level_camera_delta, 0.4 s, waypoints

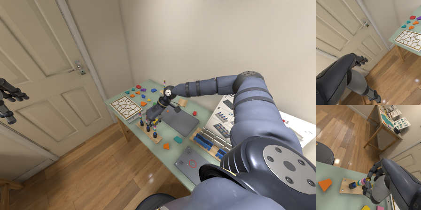R -20 524 380, 1 100 -1, -89 0 -45, 2, tips 17 34 106, 19 58 108, 6 44 65, -10 42 58, -21 41 52. L -441 233 235, 0 100 0, 51 0 -86, 96, tips 15 12 123, 21 -106 124, 4 -106 125, -13 -107 122, -28 -104 102. Base. Head -31 44. Camera 672, 0 69 73, 100 0 0

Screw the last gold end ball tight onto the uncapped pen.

R502500500501561500498t501503499i501496498m500501500r500499501l500500500 L499500500 B500500500 E501500
